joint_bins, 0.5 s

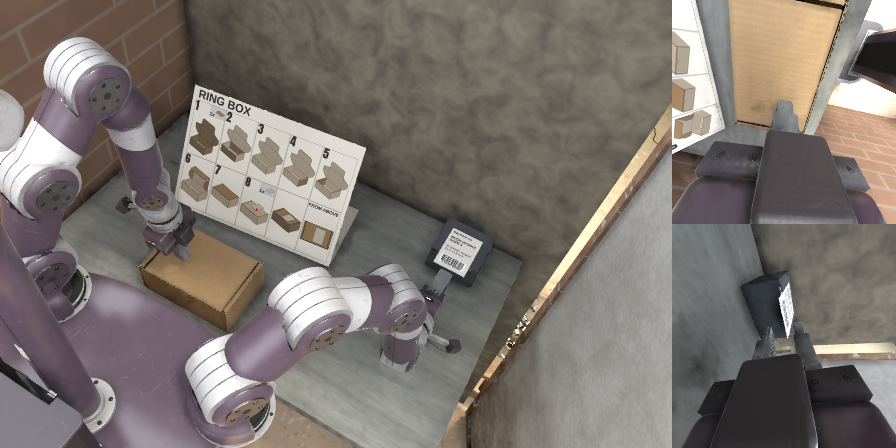R joints 31 51 56 64 -31 -73 -85, 572 -367 944, 98 -1 -17, 17 -1 98, 30. L joints -14 20 12 144 -34 -4 -42, 301 118 1000, 11 -7 -99, -99 0 -11, 0. Torso joints 801. Base. Camera -202 -430 2056, 56 24 -79, 49 -87 9

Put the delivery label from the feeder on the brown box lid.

121 140 117 115 133 139 133 61 128 128 128 128 128 128 128 0 128 128 128 128
